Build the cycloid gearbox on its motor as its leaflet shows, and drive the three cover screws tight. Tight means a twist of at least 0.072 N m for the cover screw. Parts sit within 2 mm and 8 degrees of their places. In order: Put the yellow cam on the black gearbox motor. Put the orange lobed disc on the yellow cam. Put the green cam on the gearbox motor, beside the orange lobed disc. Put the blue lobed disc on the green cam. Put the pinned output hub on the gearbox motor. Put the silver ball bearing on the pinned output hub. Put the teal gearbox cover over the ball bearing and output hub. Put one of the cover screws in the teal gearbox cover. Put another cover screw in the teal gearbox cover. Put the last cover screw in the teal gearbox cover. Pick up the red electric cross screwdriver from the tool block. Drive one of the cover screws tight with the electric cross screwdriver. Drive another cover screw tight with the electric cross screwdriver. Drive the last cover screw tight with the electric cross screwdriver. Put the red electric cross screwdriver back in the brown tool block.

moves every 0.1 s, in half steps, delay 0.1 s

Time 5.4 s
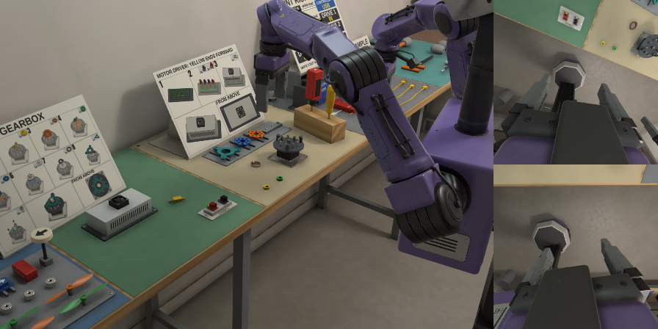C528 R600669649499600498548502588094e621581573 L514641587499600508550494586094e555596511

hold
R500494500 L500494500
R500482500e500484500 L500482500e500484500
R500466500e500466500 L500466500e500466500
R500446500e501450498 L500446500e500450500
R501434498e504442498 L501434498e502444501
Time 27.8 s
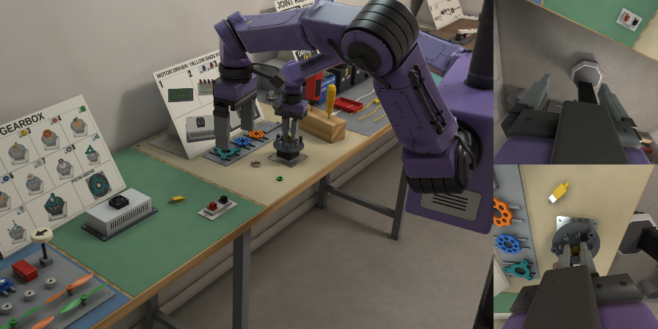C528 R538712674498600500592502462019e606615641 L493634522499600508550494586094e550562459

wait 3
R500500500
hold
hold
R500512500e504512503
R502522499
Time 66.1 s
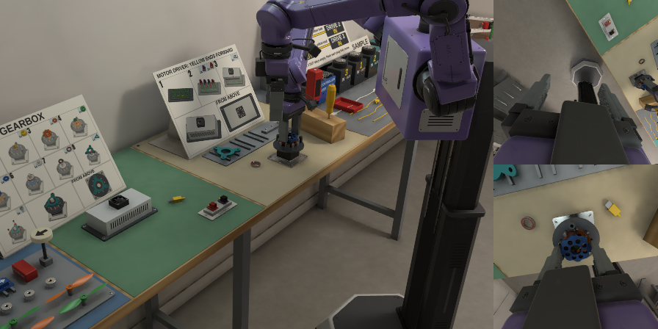C528 R536709671499600499563501578058e562594726 L514634557495600506498494600094e596563533

R500510500
R500508500
hold
R500504500500502500515
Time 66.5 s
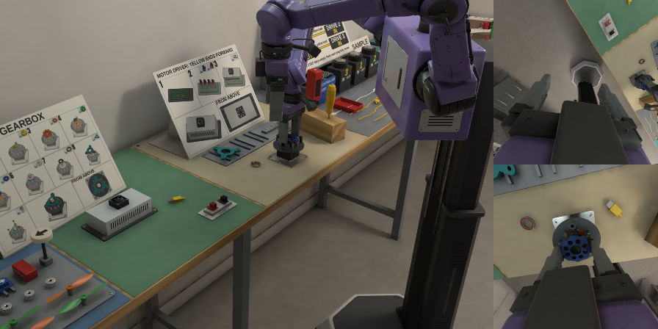C528 R536710670499600498563502578058e561595726 L515634557495600506498494600094e596563533

R500504500500502500505
hold
hold
hold
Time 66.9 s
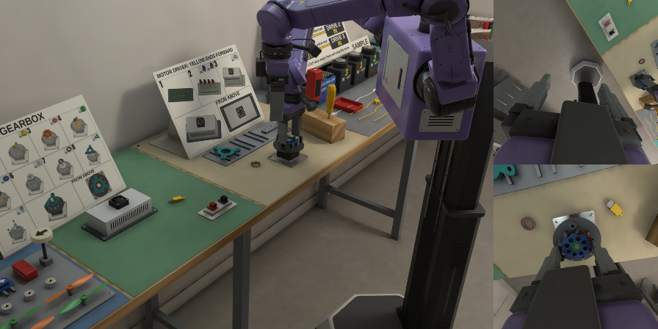C528 R536710670499600498563502577063e561595726 L514634557495600506498494600094e596563533

hold
hold
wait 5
R500484502500506500500
R500464510500512500493
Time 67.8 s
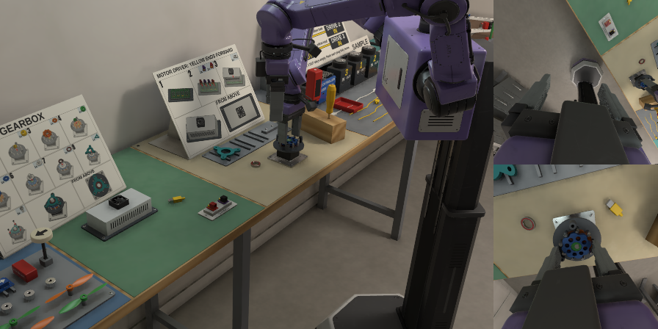C528 R536710670499600498564502577063e561595726 L515634557495600506498494600094e596563533

R492448546500526502500e552474544
R488444586502536500500e577480571
R487450622500544500500e598496590
R484458639500548500500e608508593
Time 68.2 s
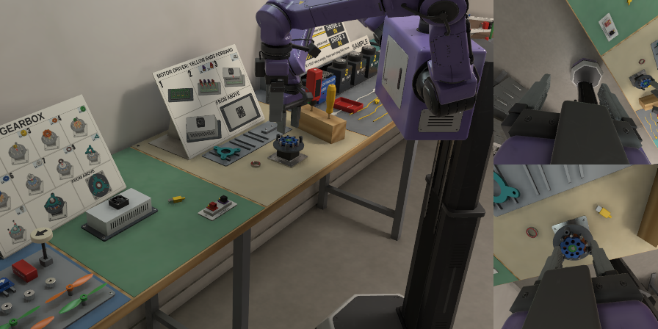C528 R535702681498600499575502566056e571591735 L514634557495600506498494600094e596562533

R483466647500550500500e612518585
R481472649500550500500e607524573
R483474649502550498500e601526561
R483476649502550498500e590522546
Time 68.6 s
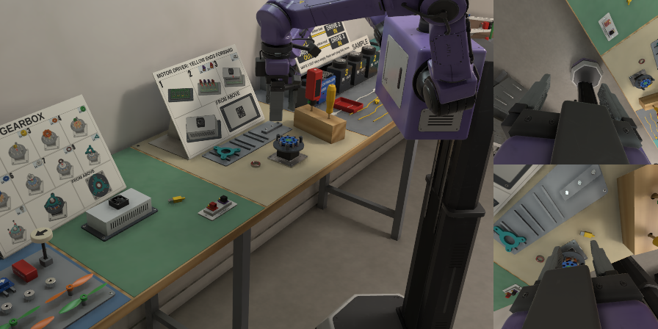C528 R532697704497600498590503544056e589595748 L514634557495600506498494600094e596562533

R485480651502550498500e569500523
R483482651502550498500e544468498
R483484653502550498500e519442477
R481484655502550500500e500436466
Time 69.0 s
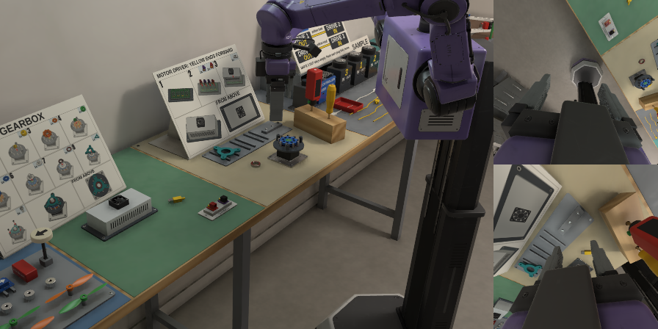C528 R530694727498600499598502518056e598593750 L515634557495600506498494600094e596562533

R479486657502552500500e484442463
R479488657502552500500e472456465
R481494657502550500500e457472468
R481500655502550500500e457496480
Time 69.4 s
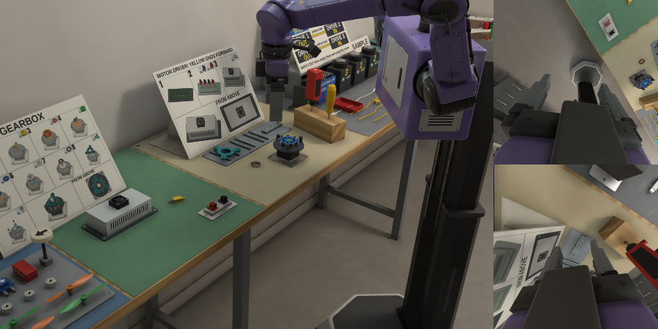C528 R527693755499600499599501487056e595585745 L515634557495600506498494600094e596562533

R481508653502550502500e460524500
R479518651502550502500e465550516
R480532645502550502500e465572526
R482550635502548500500
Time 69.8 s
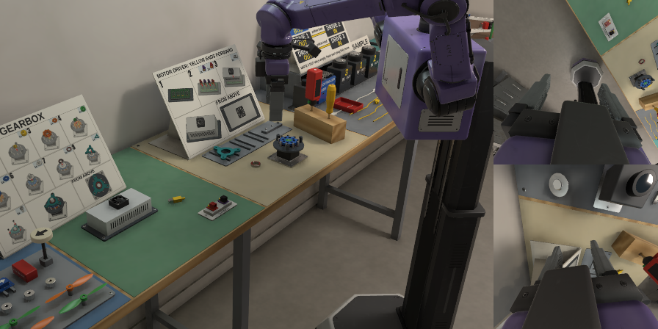C528 R524695778498600500592502461056e589591746 L515634557495600506498494600094e596562533

R487574610502546500500
R492590580502544500500
R498586542502536500500
R501570514502528502500
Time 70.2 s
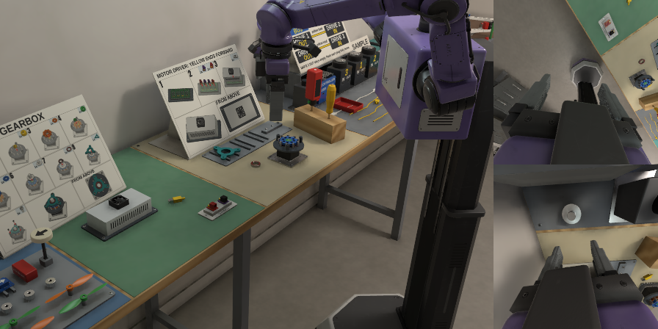C528 R523708790499600501581501442056e581605748 L514634557495600506498494600094e596562533

R502546498
R502526494
hold
R500506498
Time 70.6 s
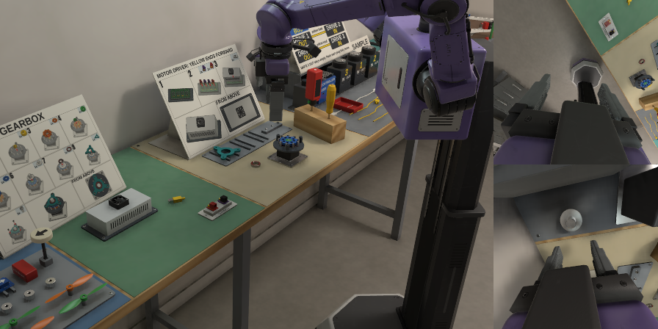C528 R523712790498600501578502438056e580607748 L515634557495600506498494600094e596562533

hold
hold
hold
hold
R515506519
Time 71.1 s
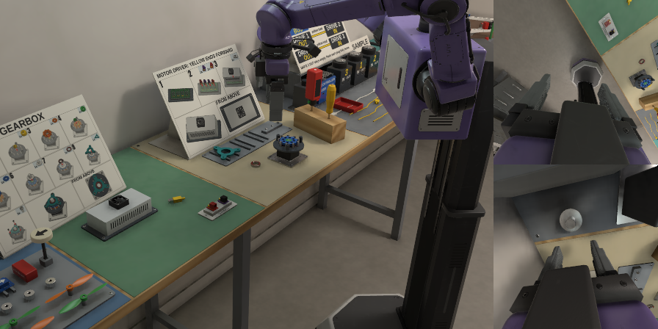C528 R523713790498600501578503438056e579608748 L514634557495600506498494600094e596562533

R528514537
R536528550
R534538550
R524544535
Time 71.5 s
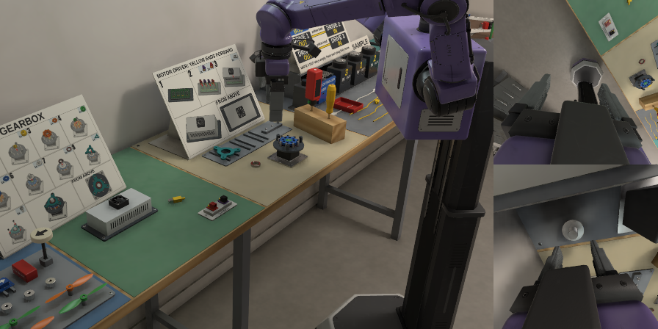C528 R528717797498600501578502438056e581612750 L515634557495600506498494600094e596562533

R515544521
R506534506
R500522500500500500500
R500512500
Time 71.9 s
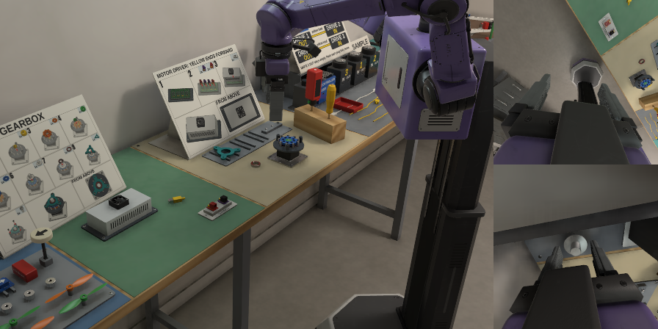C528 R529722798498600501578502438056e580617750 L514634557495600506498494600094e596562533

hold
hold
hold
R498500500500500500460
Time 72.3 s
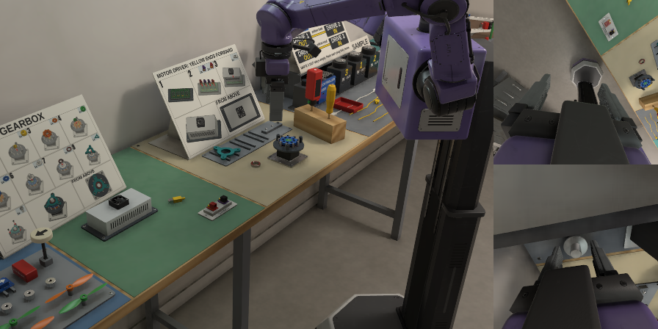C528 R529723799498600501578502438056e580617750 L514634557495600506498494600094e596562533

R498500500500500500460
R498500500500500500460
R500500500500500500480
R500498500
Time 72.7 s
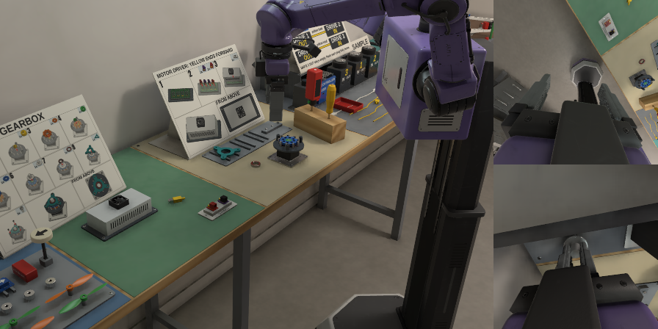C528 R529723799498600501578502438019e579618750 L514634557495600506498494600094e596562533

R502482500
R502466500e518478507
R500454500e520472507
R502452498e520468505
R502462498e514478505
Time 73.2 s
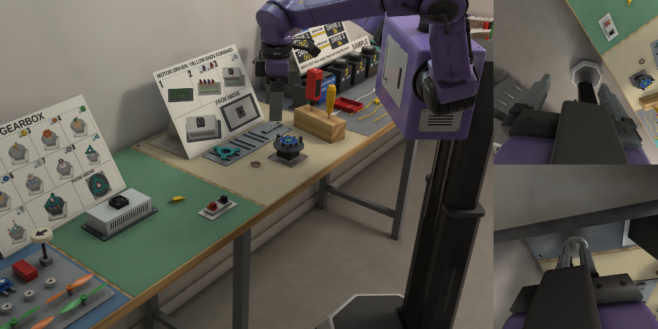C528 R529718799498600501578502438019e582614751 L514634557495600506498494600094e596562533

R500474500
R500488500
hold
hold
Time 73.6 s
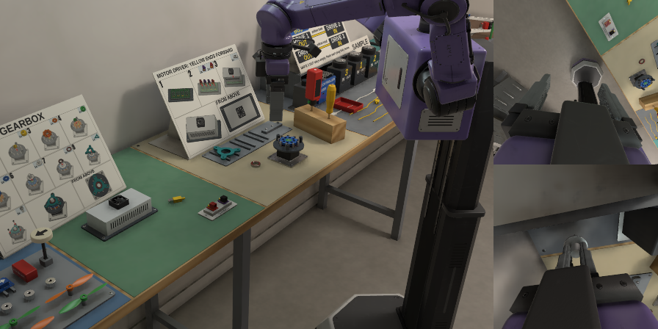C528 R529714799498600501578502438019e583612751 L514634557495600506498494600094e596562533

hold
R501486478
R502472454
R504458418
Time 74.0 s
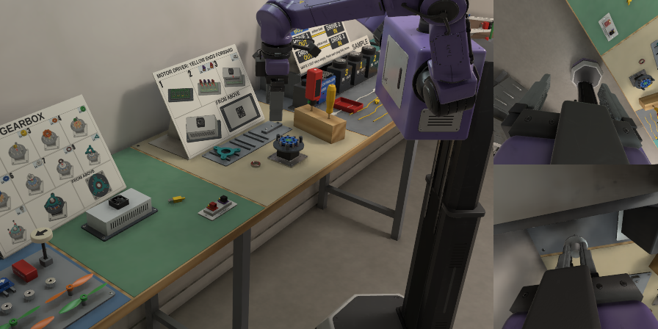C528 R529713796498600501578502438019e584609751 L514634557495600506498494600094e596562533

R509454390
R512454370
R516458361e508400456
R516462359498496498500e504410454
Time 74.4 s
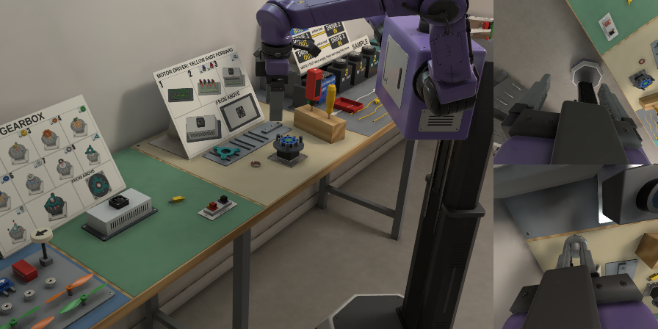C528 R530706778497600502578503438019e586594746 L515634557495600506498494600094e596562533

R516468363498490498500e502422454
R514474374498474498500e504438460
R511478386500458498500e505452468
R509482396500446500500
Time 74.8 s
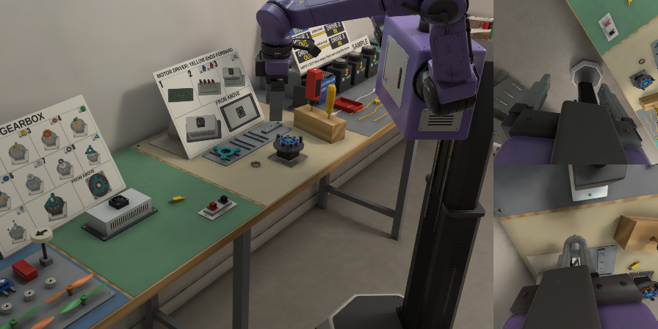C528 R532701756498600501586502450019e587583739 L514634557495600506498494600094e596562533

R506484402498440500500
R506486404498438500500
R508488406498438500500
R508488406500438500500e505482484
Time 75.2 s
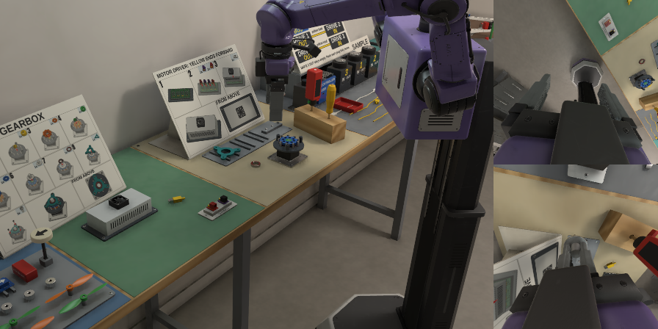C528 R532699741498600500598502480019e588578736 L514634557495600506498494600094e596562533

R510488406500438500500e505486486
R510490404500438500500e501488486
R508490404500438498500e495490486
R508494404500438498500
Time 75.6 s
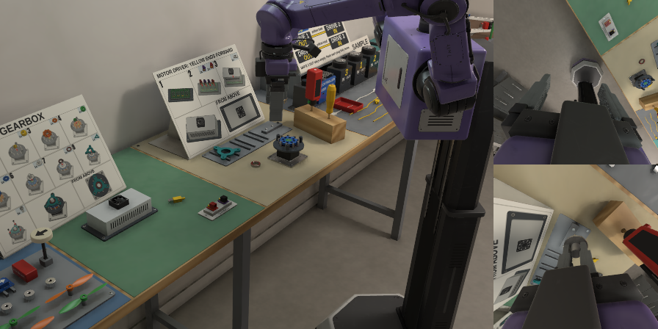C528 R533697726498600500599502514019e588575733 L515634557495600506498494600094e596562533

R506496404500438498500
R508496404498438500500
R508498402498438500500e481498487
R508500404498438500500e477502487
